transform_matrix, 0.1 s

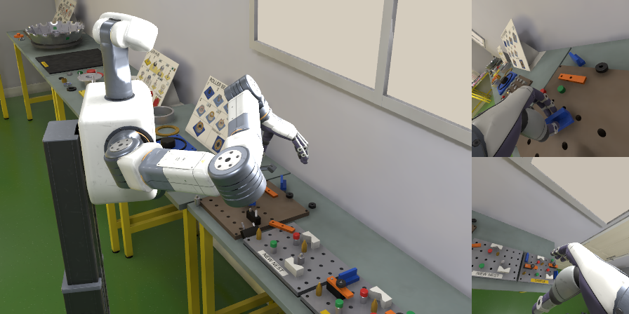R 460 -150 454, 0 0 -100, 100 0 0, 96, tips 15 -12 123, 21 106 124, 4 106 125, -13 107 122, -28 104 102. L 462 357 48, 1 5 -100, -16 -99 -5, 16, tips 15 -31 124, 24 -62 125, 6 -62 125, -10 -40 66, -21 -39 60. Base. Camera 133 -1459 1126, 14 88 -44, 99 -16 -1
right matrix: 0.001 1.000 0.000 0.460 1.000 -0.001 0.000 -0.150 0.000 0.000 -1.000 0.454; gripper: 0.096; thumb: 0.015 -0.012 0.123; index: 0.021 0.106 0.124; middle: 0.004 0.106 0.125; ring: -0.013 0.107 0.122; little: -0.028 0.104 0.102
left matrix: 0.987 -0.161 0.007 0.462 -0.161 -0.986 0.052 0.357 -0.001 -0.053 -0.999 0.048; gripper: 0.016; thumb: 0.015 -0.031 0.124; index: 0.024 -0.062 0.125; middle: 0.006 -0.062 0.125; ring: -0.010 -0.040 0.066; little: -0.021 -0.039 0.060
base: 0.000 0.000 0.000

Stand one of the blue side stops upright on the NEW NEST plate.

left matrix: 0.987 -0.161 0.008 0.462 -0.161 -0.986 0.052 0.357 -0.001 -0.053 -0.999 0.044; gripper: 0.009; thumb: 0.015 -0.035 0.124; index: 0.024 -0.057 0.125; middle: 0.006 -0.057 0.125
